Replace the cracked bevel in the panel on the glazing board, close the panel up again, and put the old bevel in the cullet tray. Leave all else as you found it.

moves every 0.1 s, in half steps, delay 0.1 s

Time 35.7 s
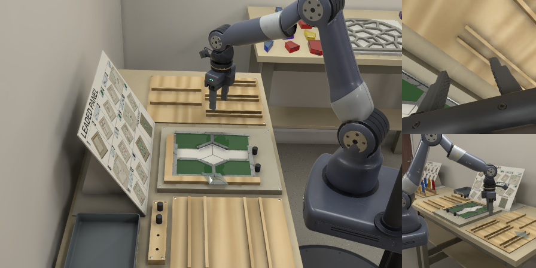C537 R517731606500600500559500581060e574628562

R507496608502522500500
R508498604500522500500
R510498604500520500500
R513498605502520500500
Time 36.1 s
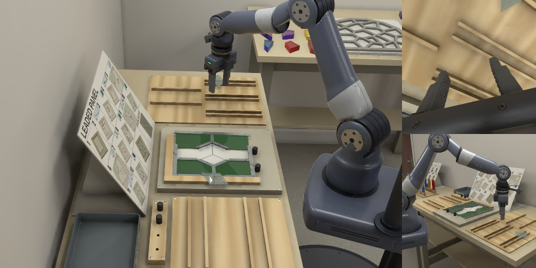C537 R519731627500600499570500571060e572634572

R513498607502520500500
R506500598500518500500
R499500586500518500500
R499500560502512500500
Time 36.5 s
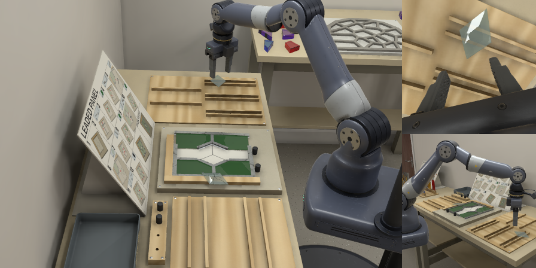C537 R520731649500600499580500560060e570645585

R503498536502508500500
R501498514
hold
R502498498
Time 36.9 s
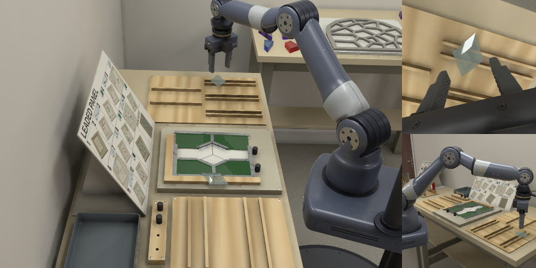C537 R520731656500600500583500556060e569651591

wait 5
R502498498
hold
hold
R500508498
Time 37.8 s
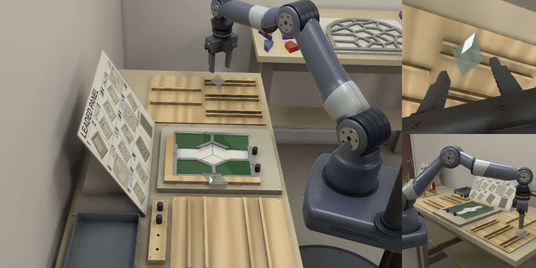C537 R520731656500600500583500556060e569651591

R500522498
R500538496
R498546496
R498540498
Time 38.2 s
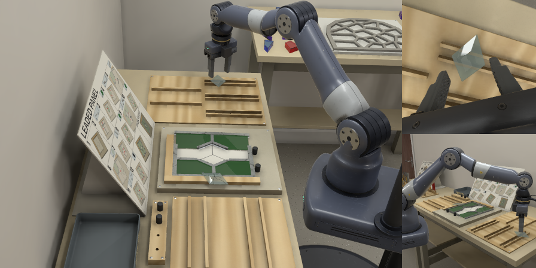C537 R520738656501600500583500556060e568653592

R500528500
R504518500
R504510500
R502504500
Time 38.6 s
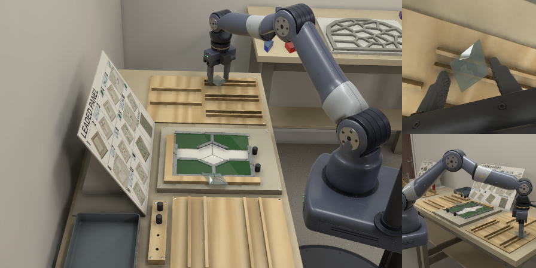C537 R520743656500600500583500556060e567655593

hold
hold
R502502498500500500484
hold
hold
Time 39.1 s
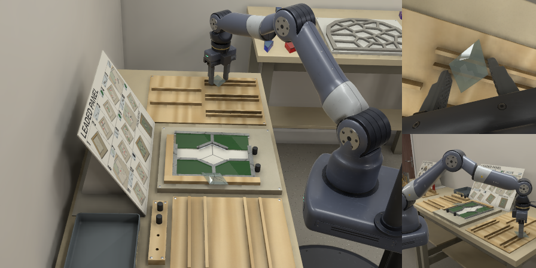C537 R520743656500600500583500556050e567655593

R500502500
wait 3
R500490500500498500500
R500478498500496500500
R501472488500490502500
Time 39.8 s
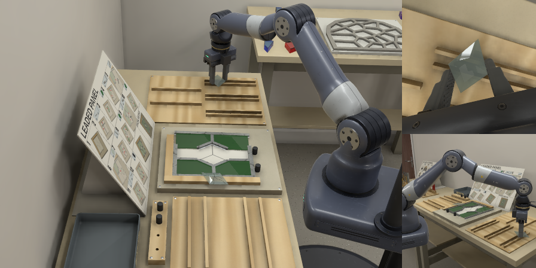C537 R520743656500600500583500557047e567655593

R500474476500486502500
R499484464500482500500
R496494454500478498500
R497498434500472500500
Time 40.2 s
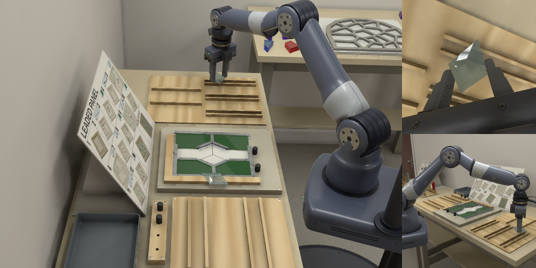C537 R519738650500600500575500566047e568648588

R497498416500466500500
R495496410500464500500
R493498410500464500500
R493500410500466500500
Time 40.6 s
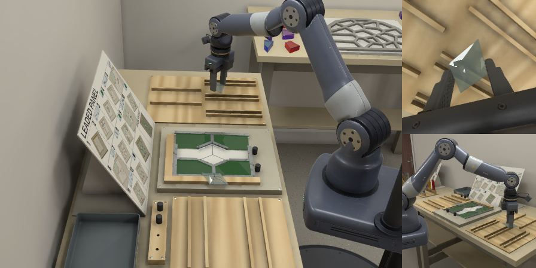C537 R518738635500600500559500581047e569641579

R492500406500464500500
R492500406498464500500
R493500408498464500500
R493498412500464500500
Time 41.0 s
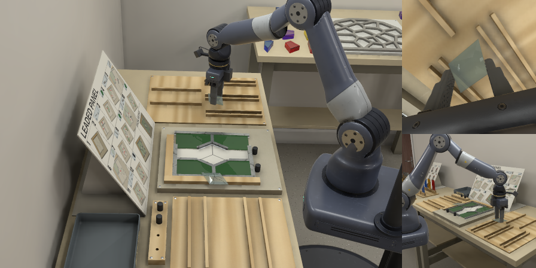C537 R516738615500600500534500594047e570634569

R493498410500464500500
R495498412498464500500
R497500414498466500500
R497500414500464500500
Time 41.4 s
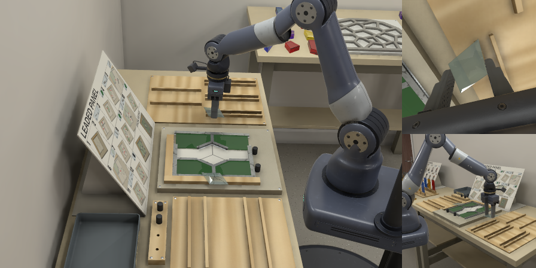C537 R515738595500600500508500600047e571629559

R497498414500464500500
R495496412498464500500
R493498410498464500500
R495500410498464500500
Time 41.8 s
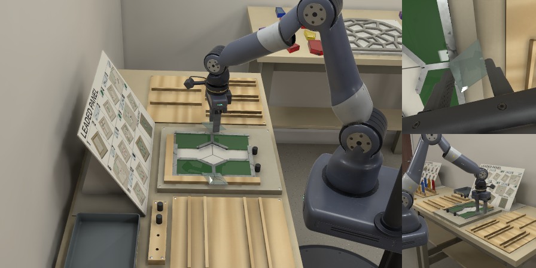C537 R514738576500600500480500598047e573625550

R499500410498466500500
R499498416500468500500
R500498424500468500500
R502498446498476500500
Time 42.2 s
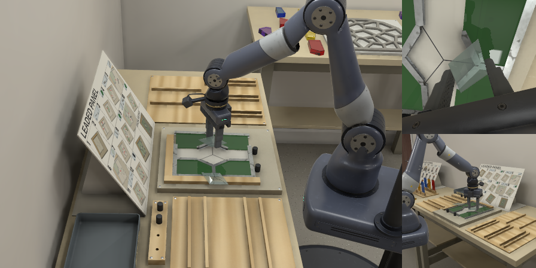C537 R513738554500600501452500588047e574623540

R501498468498486500500
R501498484
R502500494500498500500
hold
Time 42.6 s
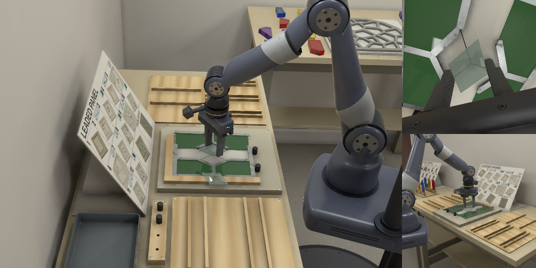C537 R513738548500600500444500583047e574623538

hold
R500498502
hold
R502504502
R502512502
R502516502
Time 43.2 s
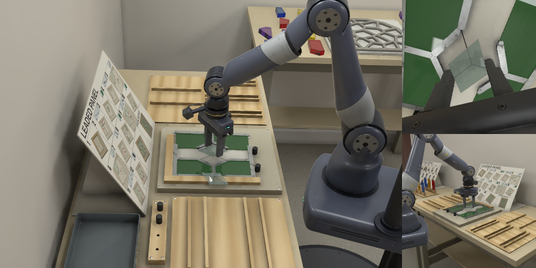C537 R513739548500600500444500583047e573623538

R502516500
R502514500
R502512500
hold
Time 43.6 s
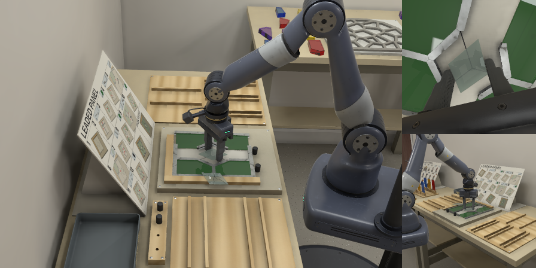C537 R513743548500600500444500583047e571624539

R502502500
hold
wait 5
R502500500500500500515
R502500500500500500506
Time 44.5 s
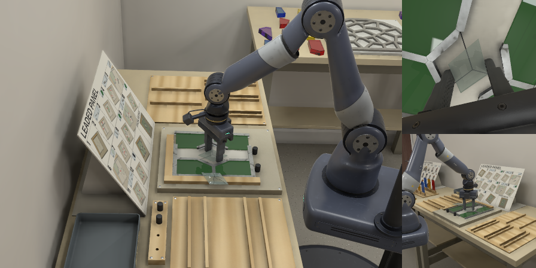C537 R513743548500600500444500583047e571624538

hold
R500500502
hold
hold
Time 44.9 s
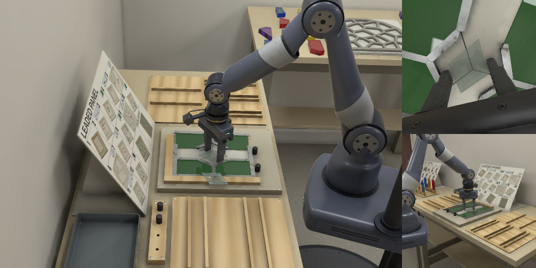C537 R513743548500600500444500583053e571624538

R500488500500498500500
R498476502500496500500
R499472508500488500500
R499474516500478500537
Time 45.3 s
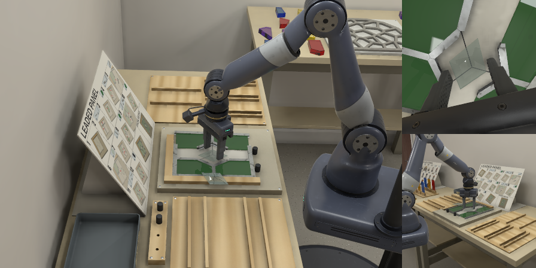C537 R512740548500600500442500581053e573624538

R500482526498470500500
R501492534498466500500
R499498542500464500500
R498498548502464502500
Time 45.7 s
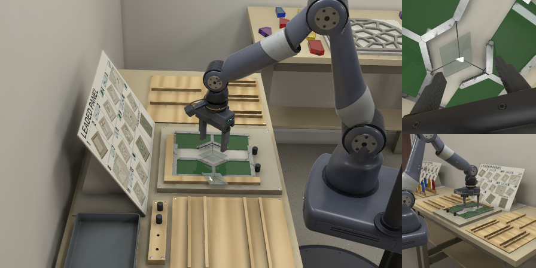C537 R512737554500600499425501566077e574623540

R498498552500464502500
R498498550500464500500
R500500550500462500500
R500502552500462500500
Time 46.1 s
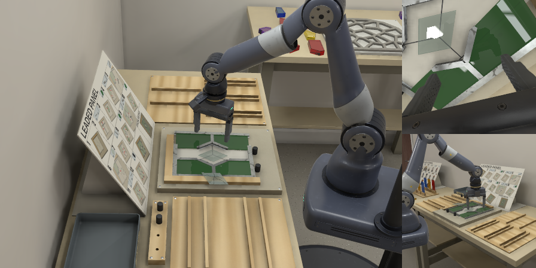C537 R511737565500600500409500542090e573624544

R500500554502464500500
R500496552502464500500
R501498540500466500500
R502502528500472500500
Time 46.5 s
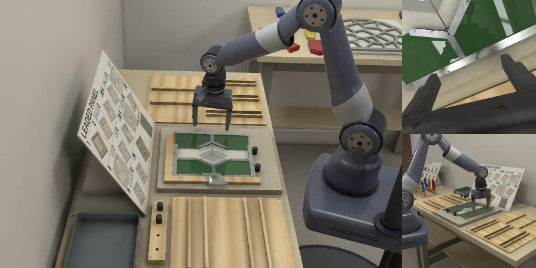C537 R511737577500600499401500512090e572626550

R503510516500478500500
R503518508500482500500
R502512504
R502504502502496502500
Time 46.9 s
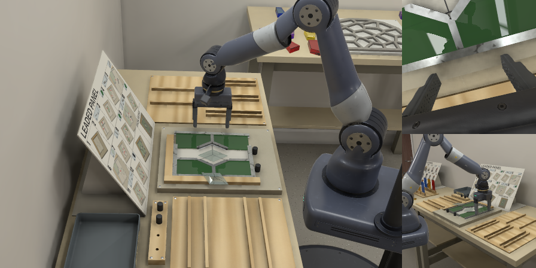C537 R512740580500600499400500499090e570627552

hold
R502498498500500500500
hold
hold
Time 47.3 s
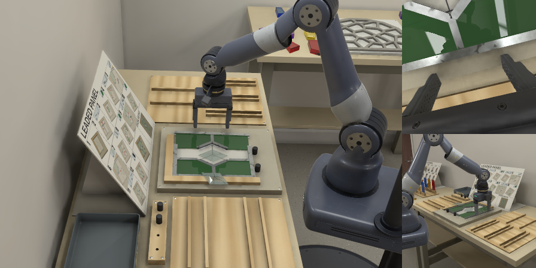C537 R512740580500600500400500498090e570627552

R502504498
R502508496
R499512492
R499512488
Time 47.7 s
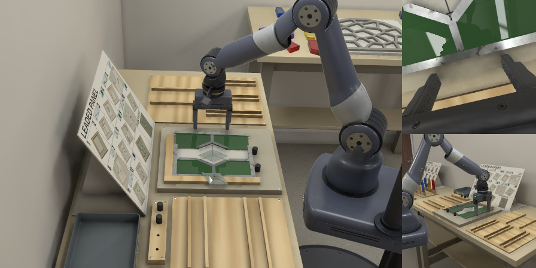C537 R512741579500600500400500498090e570627552

R501508486
R503502484
R505500482
R504500480
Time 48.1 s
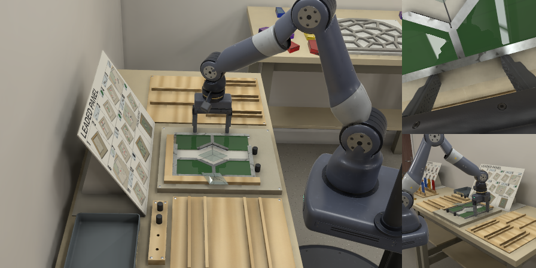C537 R512743575500600500400500498090e569627550

R502500480
R502498478
R500498474
R500498472
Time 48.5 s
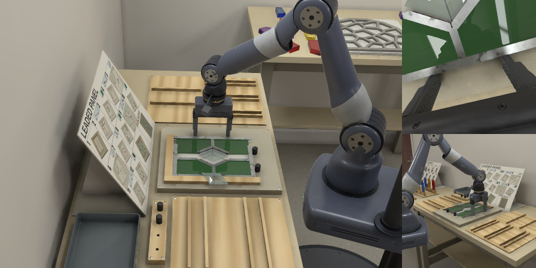C537 R512742570500600500400500498090e570626548

R500500472
R498500476
R501500482
R501500486
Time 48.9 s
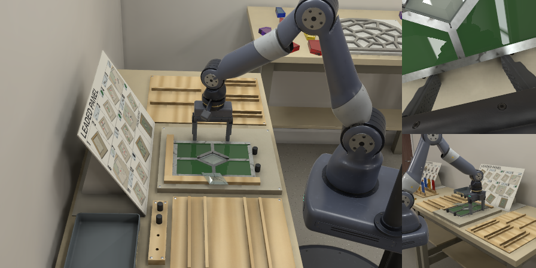C537 R511743565500600500400500498090e570626546

R501500490
R501500492
R501500492
hold
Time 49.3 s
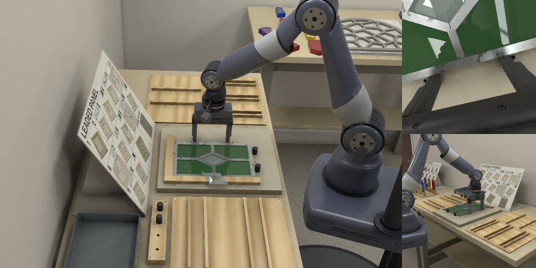C537 R511743564500600500400500499090e570626545

hold
R502494500
R502486504
R502466502498508500500
R500448496498516500500
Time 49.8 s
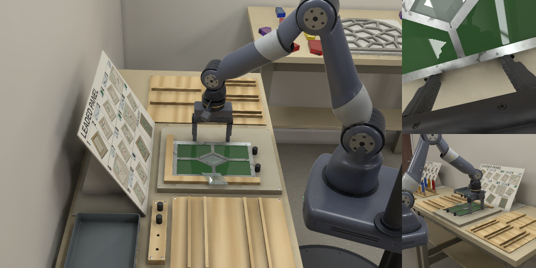C537 R511741564500600500400500498090e571626545

R495450482500518500500
R485462469500520500460
R481480457500524500460
R478494450500530500460
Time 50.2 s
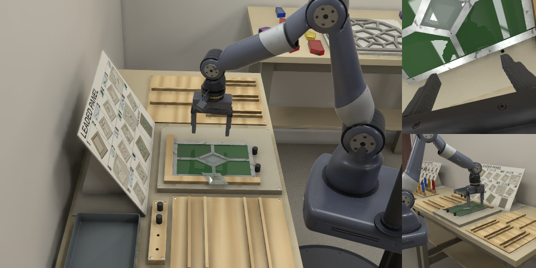C537 R510732560500600500401500512086e575623542

R471500434500532500460
R462500421500534500460
R459500413498536500500
R459500411498538500500
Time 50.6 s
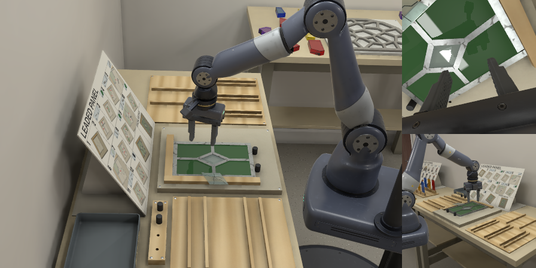C537 R502731544500600500408500539045e570625535

R455500413500538500500
R453500415500536500500
R455500413498538502500
R457500415498538502500
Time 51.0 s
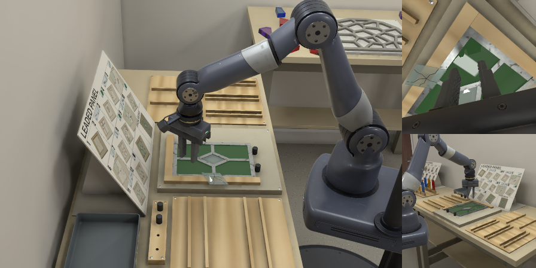C537 R493731527501600501420500560028e564628530

R459500417498538500500
R463500417500536500500
R463498415500536500500
R463498417498536502500
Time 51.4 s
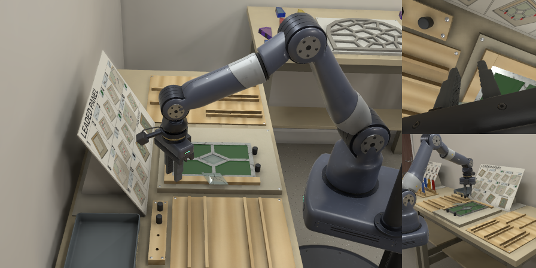C537 R484731508500600501441500580028e557634521

R470500430498530502500
R482502449500522500500
R490504473500514500500
R495506486498510502500
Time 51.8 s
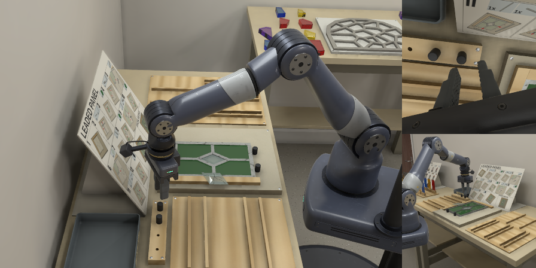C537 R477732492500600501461499592028e551641513

R500506496
hold
R502498502500500500500
hold
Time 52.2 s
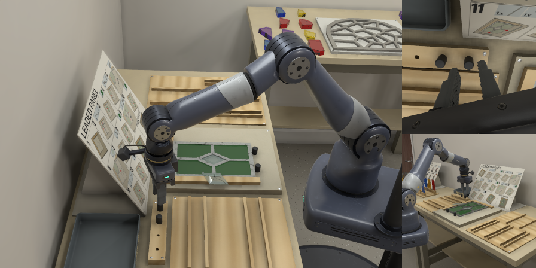C537 R476733490500600500464500593028e551641513

R502500502
R504512500
R506522500
R506526500
R504524502
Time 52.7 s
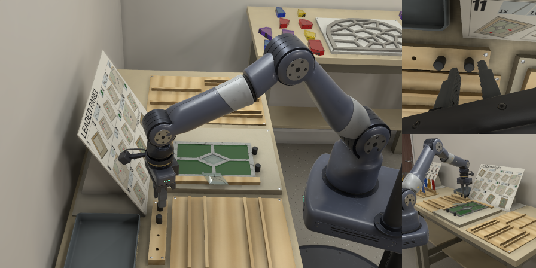C537 R477737490500600500464500593028e550642513

R502518502
R502510502
R502504502
hold
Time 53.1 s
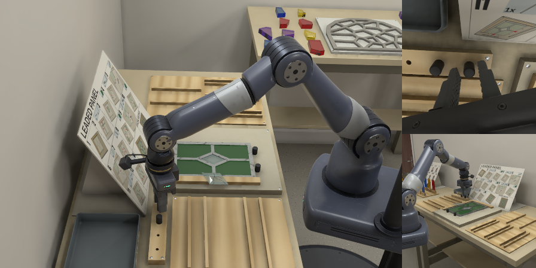C537 R477740490500600500464500593028e549643512

R502498502500500500472
hold
hold
hold
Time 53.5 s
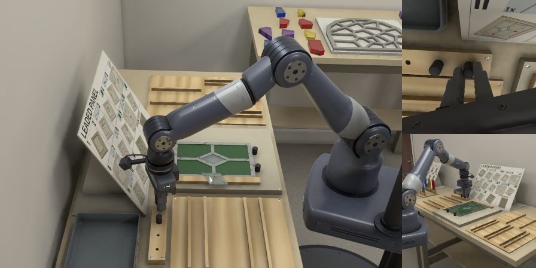C537 R477740490500600500464500593014e549643512

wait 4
R502498502
R502498504
hold
hold
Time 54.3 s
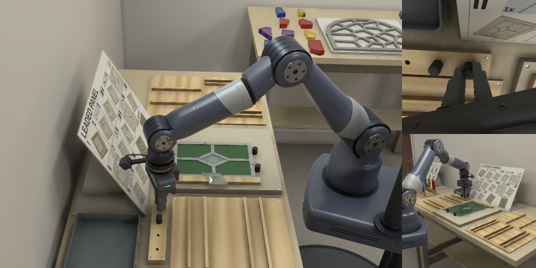C537 R477740491500600500464500593014e549643513

hold
R502486502
R502472502
R502460502
R505454508
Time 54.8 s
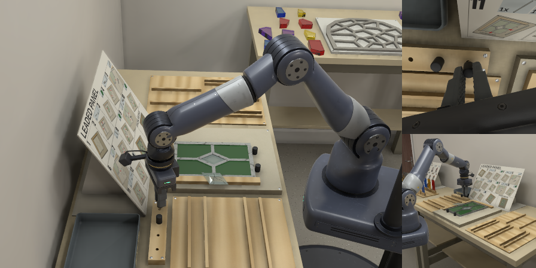C537 R477737491500600500464500593014e550642513

R511454535
R519464567
R525478588
R526490598
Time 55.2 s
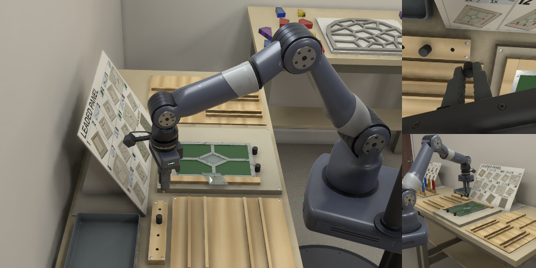C537 R480728503500600500464500593014e556635520

R524496602
R526496604
R528496604
R528496602
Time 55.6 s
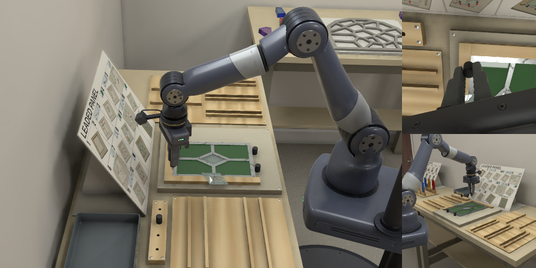C537 R485727523500600500464500593014e559631527

R528500602
R528502602
R528502604
R530504602
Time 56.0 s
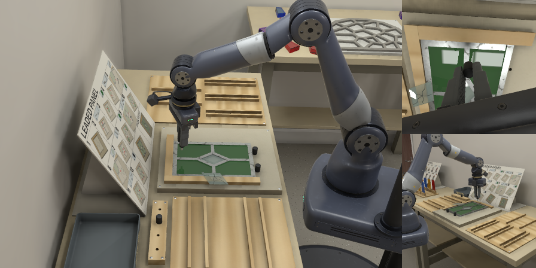C537 R490728545500600500464500593014e564629536

R527510588
R524516568
R515522539
R509524515
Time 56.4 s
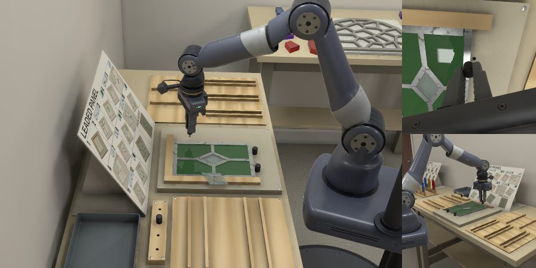C537 R496731563500600500464500593014e565628545

R504514502
R502504500
hold
hold
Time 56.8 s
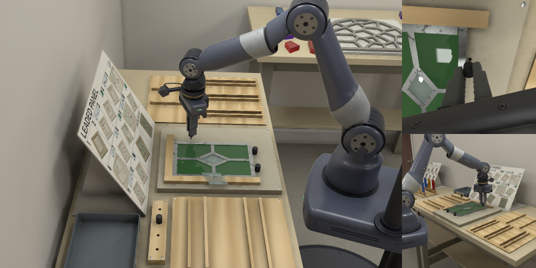C537 R496734563500600500464500593014e564629545

hold
R502502502
R502506502
R502510502
R502510502
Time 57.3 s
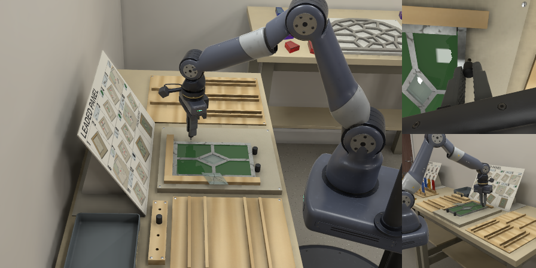C537 R496735564500600500464500593014e564629545

R502510502
R502508500
R500508500
R500510500
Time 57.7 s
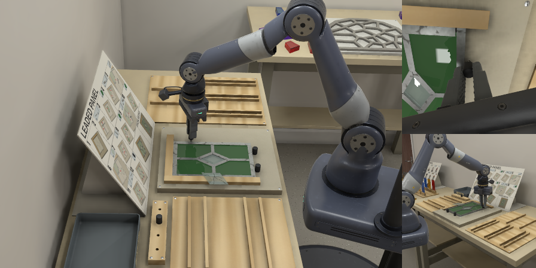C537 R496737564500600500464500593014e563630546

R502512502
R502510502
R500512500
R502500500
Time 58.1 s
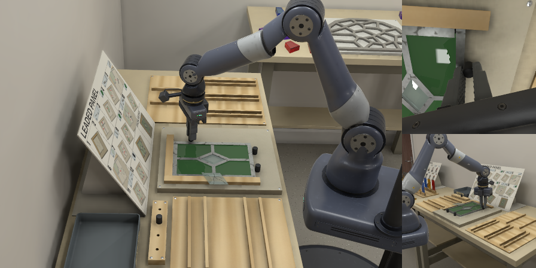C537 R496739564500600500464500593014e562631546

hold
hold
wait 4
R500504502
R500508502
